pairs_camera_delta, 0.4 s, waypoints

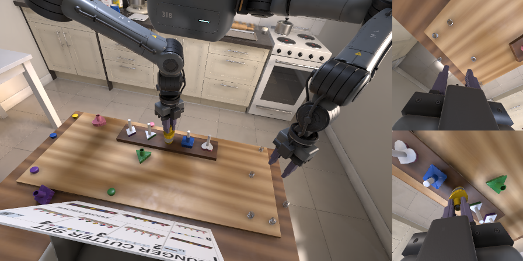R -104 -10 729, -11 72 69, -74 40 -54, 17. L 256 111 575, -11 72 68, -51 -63 59, 42. Base. Camera 604, 11 -72 -69

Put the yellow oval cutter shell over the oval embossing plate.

R: position x=-3 y=+22 z=+21 rotation rx=+0.0 ry=-0.2 rz=+0.5 grip=-9 | L: position x=+0 y=+0 z=+0 | base forward=+0 left=+0 turn_left=+0.0
